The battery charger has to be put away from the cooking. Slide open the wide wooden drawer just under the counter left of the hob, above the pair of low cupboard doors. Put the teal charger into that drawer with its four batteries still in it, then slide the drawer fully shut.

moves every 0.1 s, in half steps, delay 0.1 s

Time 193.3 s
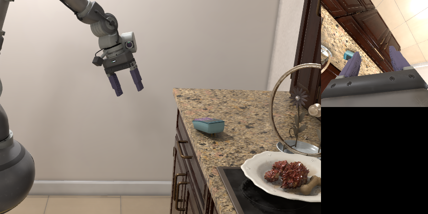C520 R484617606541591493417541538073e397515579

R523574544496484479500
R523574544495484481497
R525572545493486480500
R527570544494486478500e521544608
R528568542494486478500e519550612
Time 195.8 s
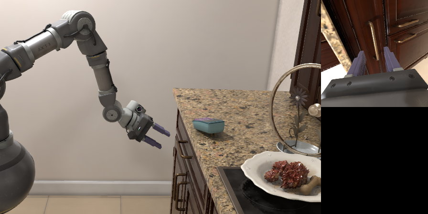C520 R517673641586550509450587494048e436566624

hold
hold
R504502500500500500497
R511506500
R523514501
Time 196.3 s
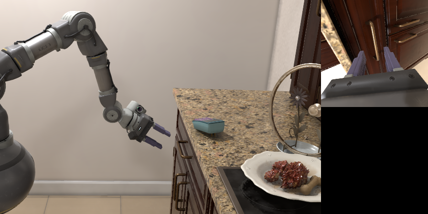C520 R517674641586550509451587494048e436566624

R534522501
R546528504
R550530505502500501492
R553532507
R553534509
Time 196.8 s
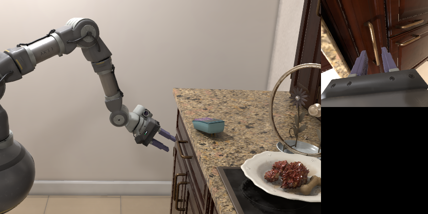C520 R524678642586550509450587495037e440572624

R551532508
R547528506500500500497
R535520504
R524514504
R514508502
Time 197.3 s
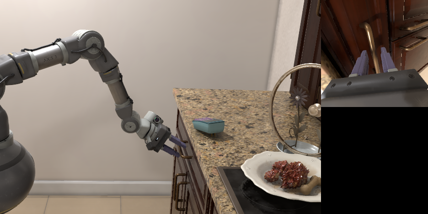C520 R535685643586550509450586495034e445582623

hold
R503500499
hold
hold
hold
